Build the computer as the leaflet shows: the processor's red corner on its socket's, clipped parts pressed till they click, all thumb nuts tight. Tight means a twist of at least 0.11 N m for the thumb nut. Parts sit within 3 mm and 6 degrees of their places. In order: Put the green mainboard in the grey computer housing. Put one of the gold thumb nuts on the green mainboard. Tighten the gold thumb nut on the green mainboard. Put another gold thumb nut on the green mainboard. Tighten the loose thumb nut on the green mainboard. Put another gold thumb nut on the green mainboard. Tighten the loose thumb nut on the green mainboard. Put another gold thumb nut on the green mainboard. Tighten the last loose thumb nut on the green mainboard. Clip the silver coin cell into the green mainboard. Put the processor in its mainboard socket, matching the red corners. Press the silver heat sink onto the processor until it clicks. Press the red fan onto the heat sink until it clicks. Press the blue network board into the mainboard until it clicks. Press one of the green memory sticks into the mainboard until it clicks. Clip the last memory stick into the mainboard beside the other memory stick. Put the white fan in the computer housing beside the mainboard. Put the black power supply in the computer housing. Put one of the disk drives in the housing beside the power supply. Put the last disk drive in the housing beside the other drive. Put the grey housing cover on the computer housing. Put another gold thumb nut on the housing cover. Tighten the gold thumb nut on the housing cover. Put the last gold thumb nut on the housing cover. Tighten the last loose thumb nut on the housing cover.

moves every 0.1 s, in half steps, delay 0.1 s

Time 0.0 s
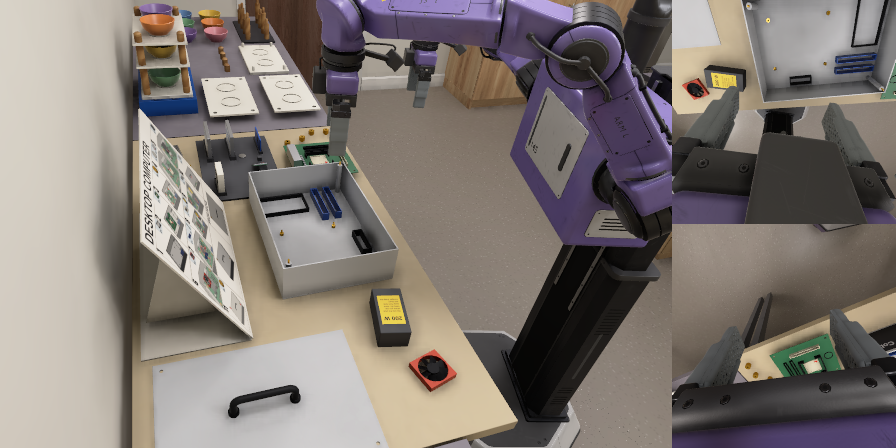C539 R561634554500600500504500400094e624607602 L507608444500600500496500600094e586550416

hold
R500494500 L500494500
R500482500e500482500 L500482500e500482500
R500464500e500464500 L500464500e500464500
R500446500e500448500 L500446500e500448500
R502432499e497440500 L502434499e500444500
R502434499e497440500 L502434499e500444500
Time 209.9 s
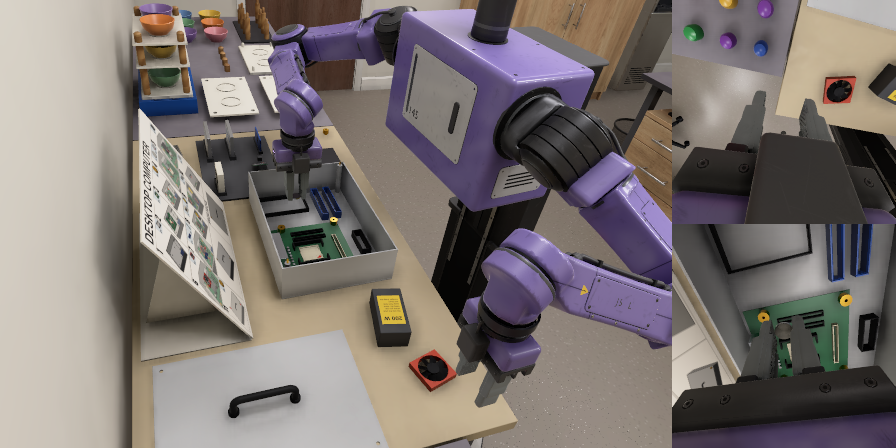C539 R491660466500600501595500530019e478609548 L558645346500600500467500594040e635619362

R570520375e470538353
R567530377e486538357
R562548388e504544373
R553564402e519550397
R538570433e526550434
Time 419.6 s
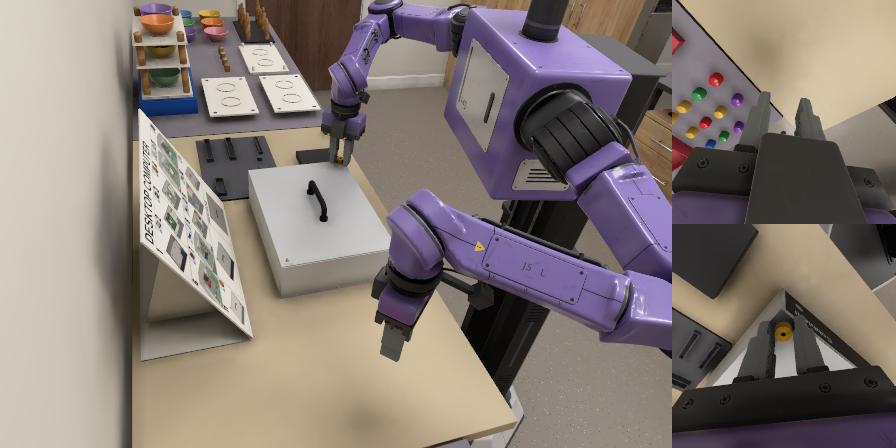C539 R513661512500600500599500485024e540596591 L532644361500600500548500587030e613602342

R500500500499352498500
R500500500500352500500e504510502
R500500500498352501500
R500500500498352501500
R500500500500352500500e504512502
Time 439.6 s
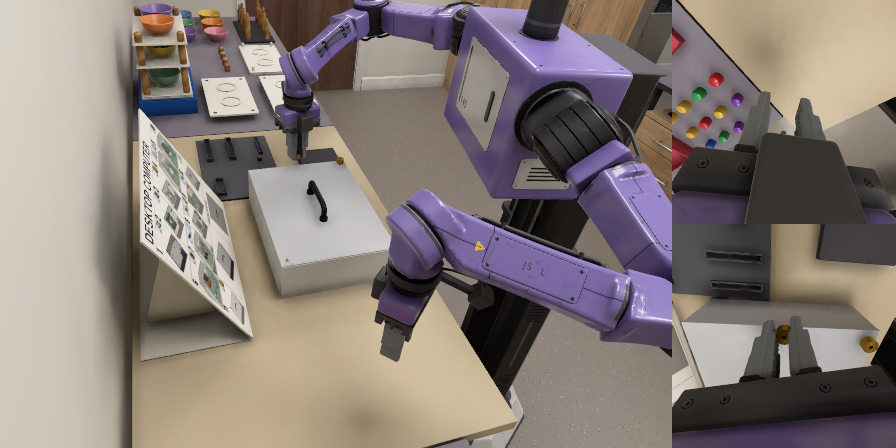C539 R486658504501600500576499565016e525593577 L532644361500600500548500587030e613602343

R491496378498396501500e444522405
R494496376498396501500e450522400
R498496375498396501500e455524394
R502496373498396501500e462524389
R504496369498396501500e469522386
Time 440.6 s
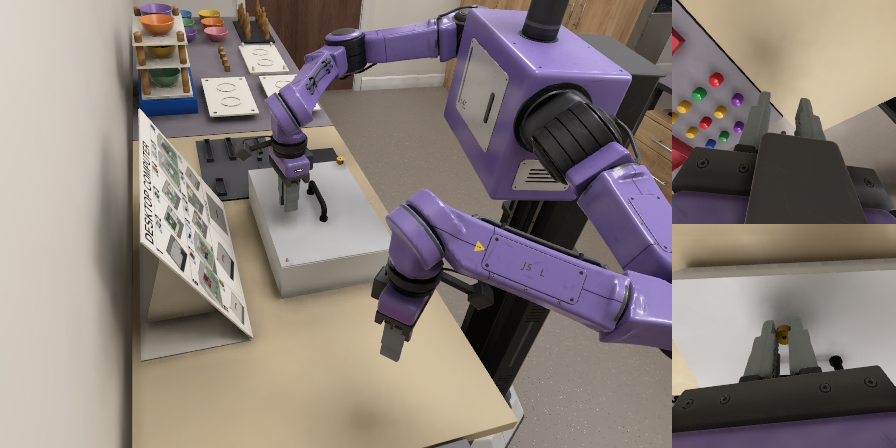C539 R486656450501600501443500582016e512601530 L532644361500600500548500587030e612602342

R503496354497412502500e528506348
R503496362497422502500e539496353
R504496383497438502500e543490375
R504498413498456501500e541486403
R501498450500476503500
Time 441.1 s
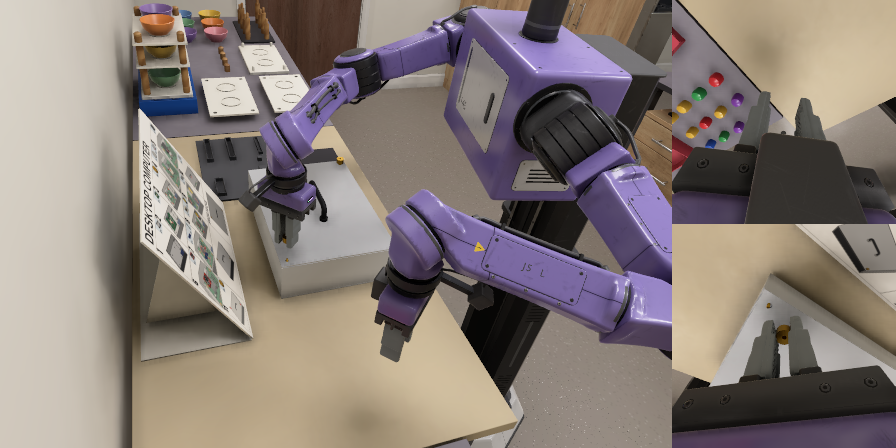C539 R487655424501600501409501542016e519601501 L532645361500600500548500587030e612602342

hold
hold
R497500500498500501500
hold
hold
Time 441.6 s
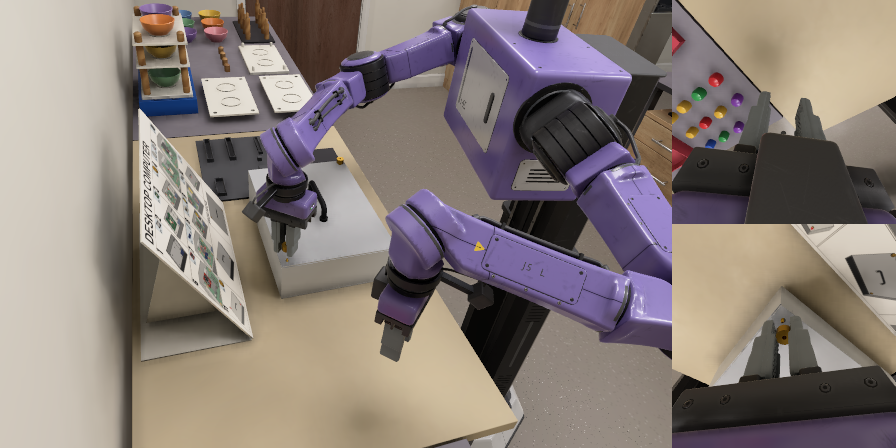C539 R487655421500600500407500538016e521600498 L532644361500600500549500587030e612602342

hold
R501500502500490500500
R501500502500478500500
R503500500500470500500
R503498500500468500500
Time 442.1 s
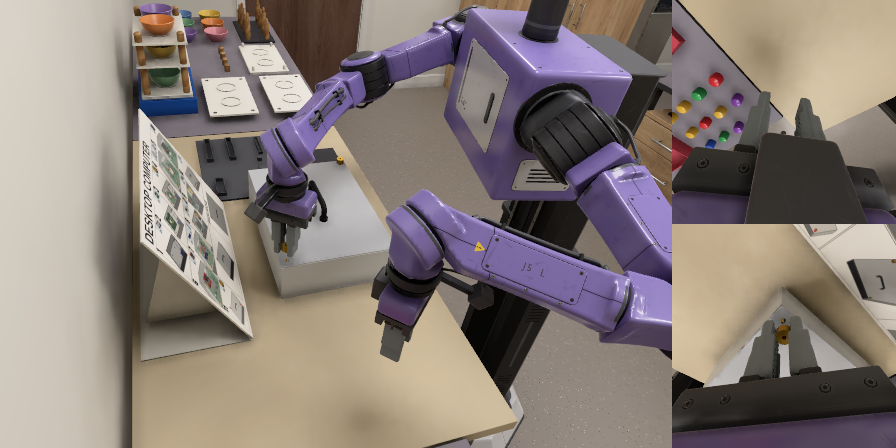C539 R487655421500600500404500529016e521600498 L532644361500600500548500587030e612602342

R503498500500468500500
R503500500500470500500
R503514500500478500500
R503526500e506518498
R501534502
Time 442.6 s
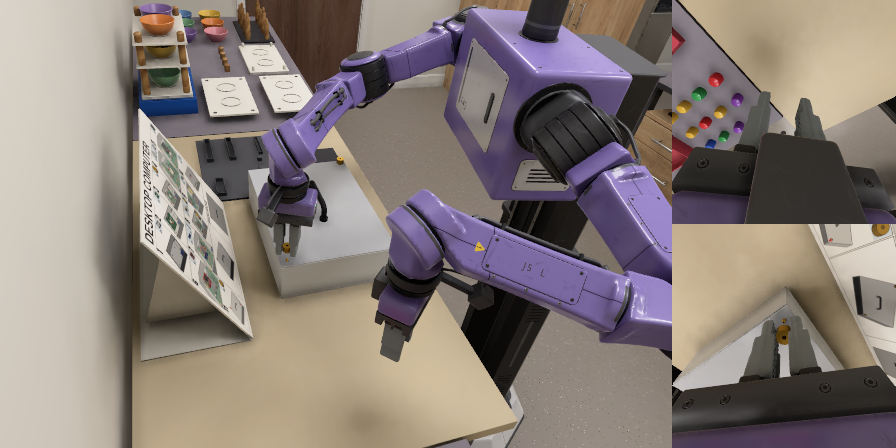C539 R488656421500600500401500512016e521600498 L532644361500600500548500587030e612602342

R500530500
R500520500
R500510500
hold
hold
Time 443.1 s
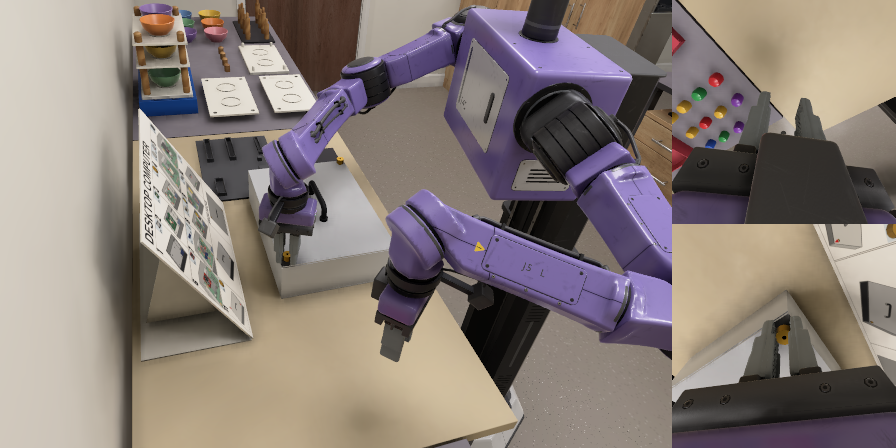C539 R488661421500600500401500511016e522603498 L532644361500600500548500587030e612602342

hold
R500502500
R500504500500506500500
R498506501500542500500
R498506501500586500500e500500500
R498506501500620500500
R498506501500636500500e498498501
R498506501500640500500
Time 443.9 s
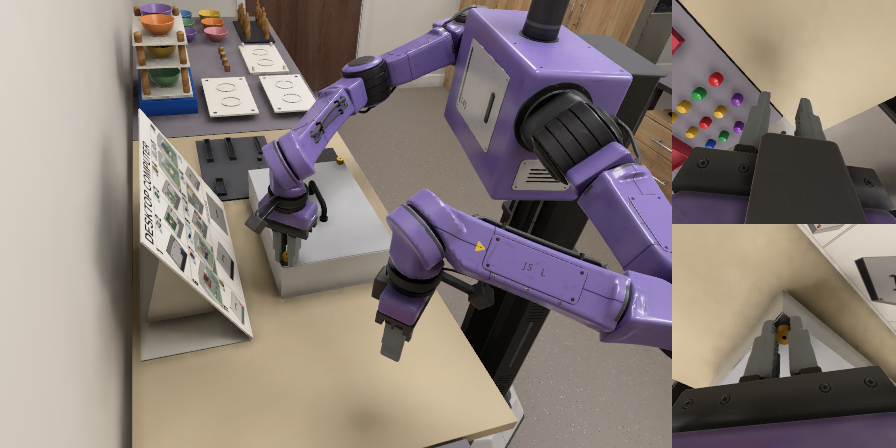C539 R488661421500600500415500553016e522602498 L532644361500600500548500587030e613602342

R498504501500640500500e498496501
R500504500500640500500
R500504500500640500500
R500504500500642500500e497494502
R500504500500642500500
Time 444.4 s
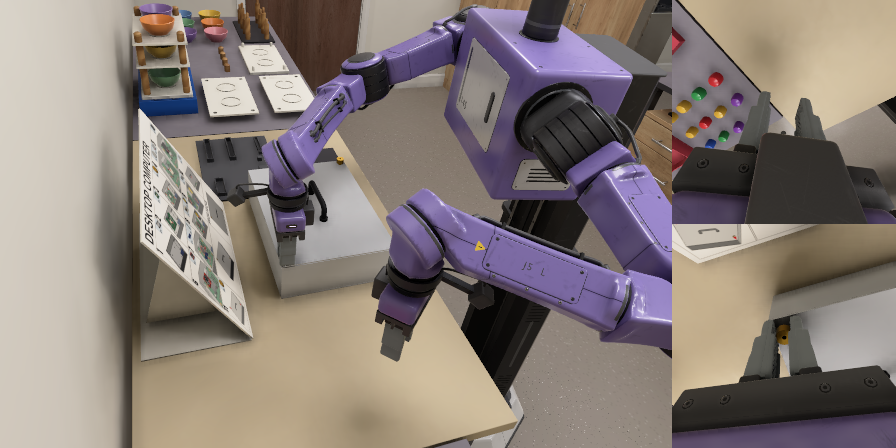C539 R487661422500600500497500600016e521600498 L532644361500600500549500587030e612602343

R500504500500642500500
R502504499500640500500e498494501
R502504499500640500500
R502504499500640500500
R502504499500642500500e497492500
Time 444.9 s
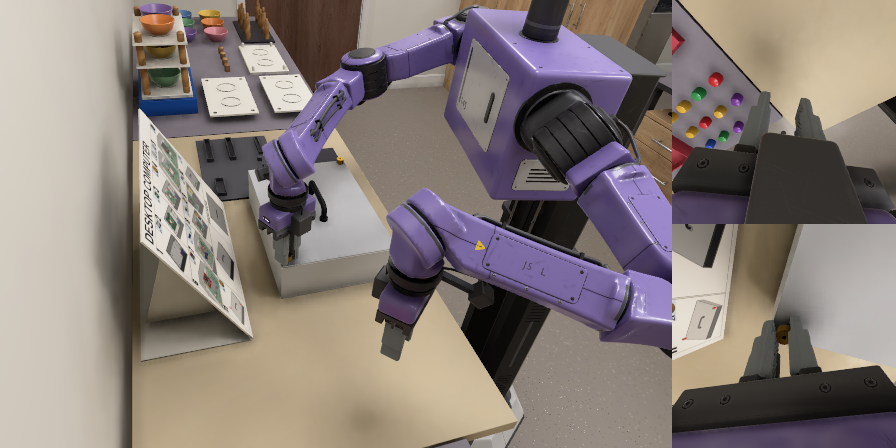C539 R487661422500600500581500558016e520598499 L532644361500600500549500587030e612602342

R500504497500642500500
R500504497500642500500
R500504497500640500500e499490498
R500504497500640500500
R500504497500640500500
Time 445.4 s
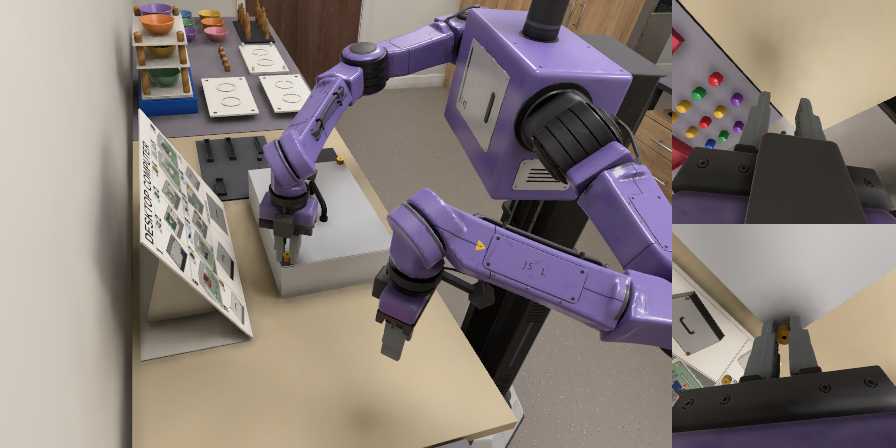C539 R488661422500600500594500465016e520596499 L532644361500600500548500587030e613602342

R499504496500642500500e502488499
R498504497500642500500
R498504497500642500500
R498504497500640500500e500486497
R498504497500640500500
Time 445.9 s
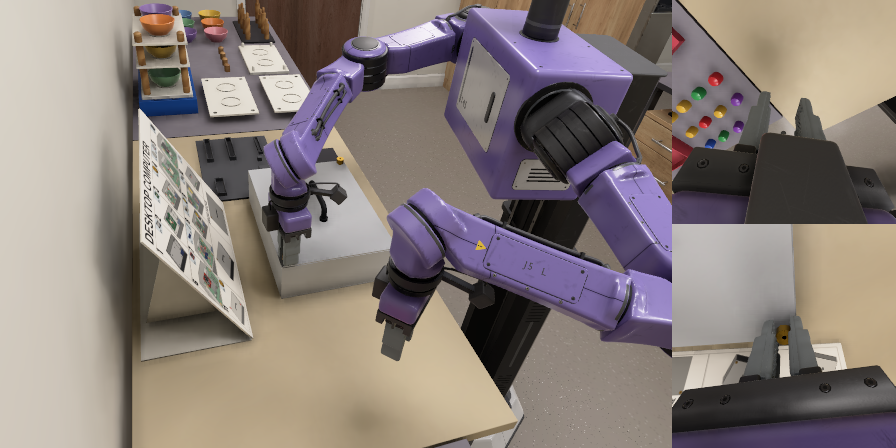C539 R488661422500600500532500405016e520593498 L532644361500600500548500587030e613602342

R496504498500640500500e500492497
R496504498500642500500
R496504498500634500500
R497504500500598500500
hold
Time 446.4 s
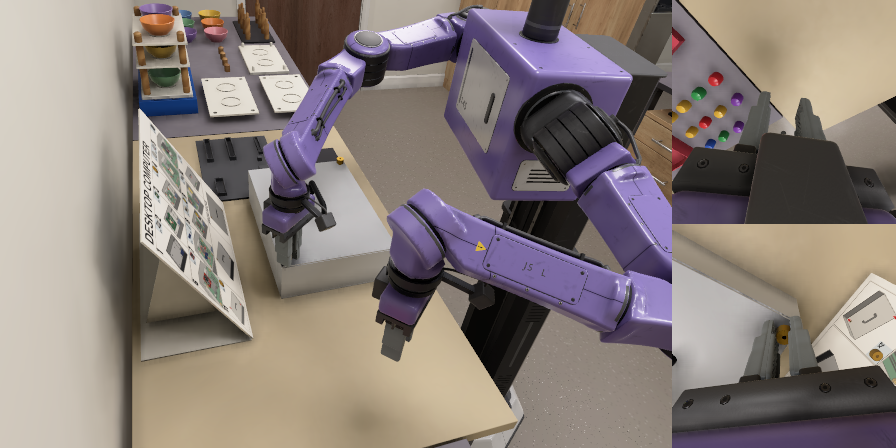C539 R488661421500600500433500426016e520589497 L532644361500600500548500587030e613602342

R498504501500522500500
hold
hold
hold
R498504501500500500515
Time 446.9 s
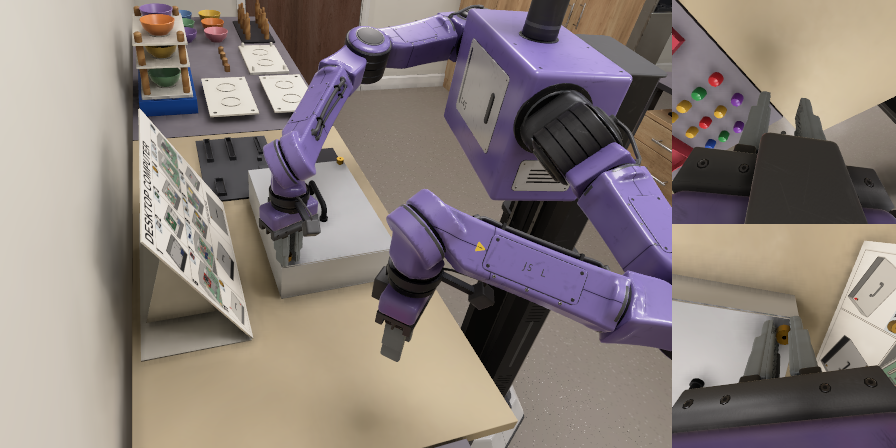C539 R488661421500600500422500437016e520588497 L532644361500600500548500587030e612602342

R498504501500500500508
hold
hold
R500498500
hold
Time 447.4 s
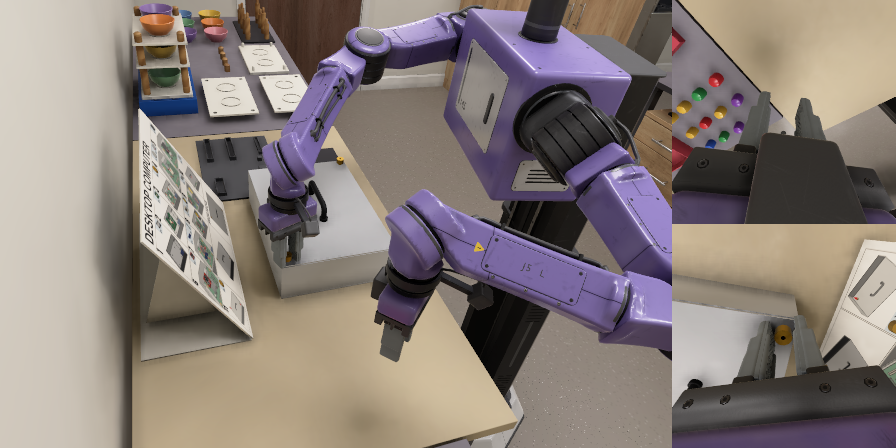C539 R488662421500600500422500437024e520589497 L532644361500600500548500587030e612602342

R498496501500476500500e499508498
R498498501500432500500
R500500503500388500500e499516506
R498500501500364500500
R500500503500354500500e501522504
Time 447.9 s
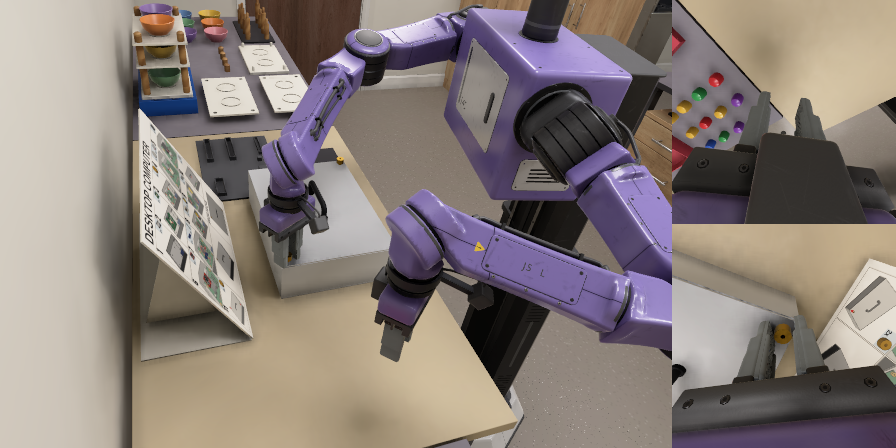C539 R488661421500600500452500412024e520590497 L532644361500600500548500587030e613602342

R500500500500352500500
R500500500498352501500e499524506
R500500500498352501500
R500500500498352501500
R500500500500352500500e504514502
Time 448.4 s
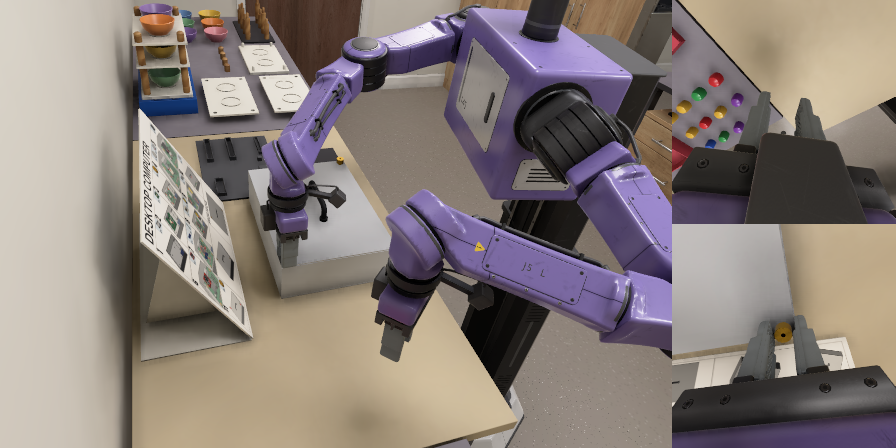C539 R488661421500600500551499414024e520594498 L532644361500600500548500587030e613602342

R500500500500352500500
R500500500500352500500e504520499
R500500500500352500500
R501500502500352500500e504518502
R501500502498352501500
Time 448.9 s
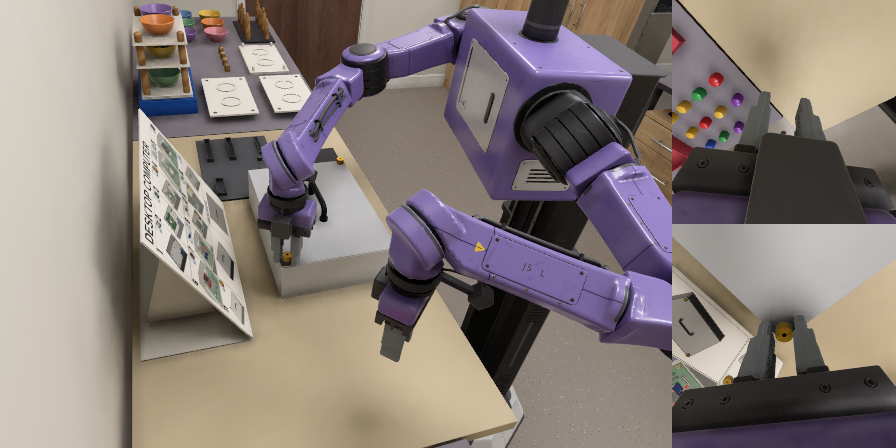C539 R488661421501600500600499501024e520597498 L532644361500600500548500587030e612602342

R501500502498352501500
R500500500498352501500e503514500
R500500500500354500500
R500500500500354500500e506516498
R500500500498352501500
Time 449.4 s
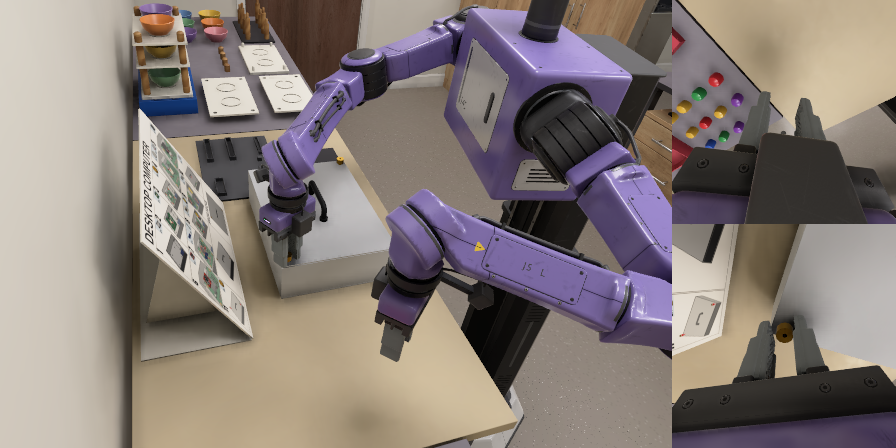C539 R488661421501600500550500587024e521600498 L532644361500600500548500587030e613602342

R500500500498352501500e503514500
R500500500498352501500
R500500500500352500500e506512498
R500500500500352500500
R500500500500352500500e506512501
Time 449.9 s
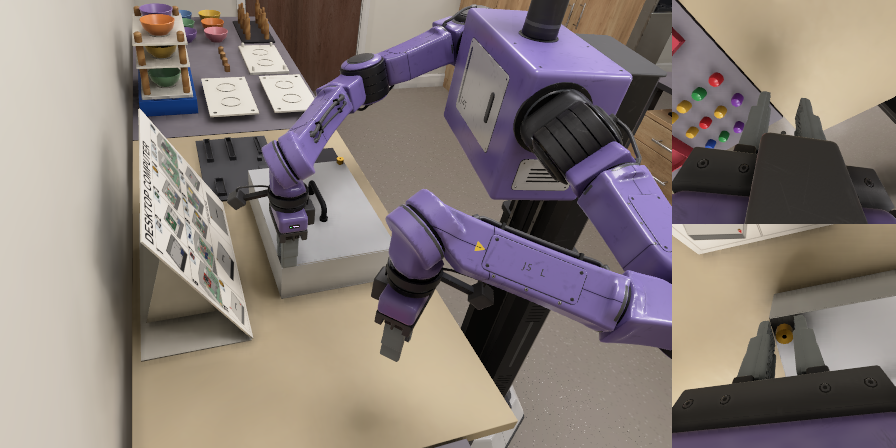C539 R488661421500600500451500587024e522602498 L532644361500600500548500587030e613602342

R500500500498352501500
R500500500498378501500
R498500501500422500500
R500500500500464500500
hold
